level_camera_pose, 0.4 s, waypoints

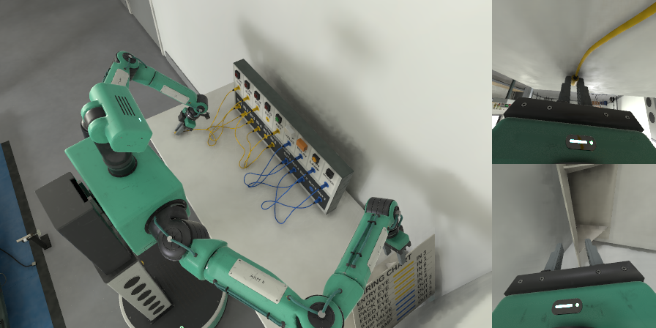R 473 1033 365, 41 85 -32, -47 50 73, 44. L -340 1310 1107, -63 76 -17, 26 0 -97, 13. Base. Camera 2127, 0 82 57, 100 0 0
R618758341541585468453550573044 L415828527437576483526500403013 B500500500

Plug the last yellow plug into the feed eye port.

L415821526438577483526500403000
